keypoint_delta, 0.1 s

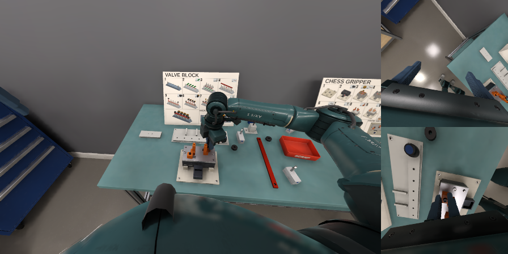R 82 438 330, 0 100 0, 35 0 -94, 15. L -460 187 217, -13 97 22, 87 0 50, 110. Base. Head -10 45. Camera 1397, 0 71 71, 100 0 0

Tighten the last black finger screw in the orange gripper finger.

R499500502482500498517500502 L500500500
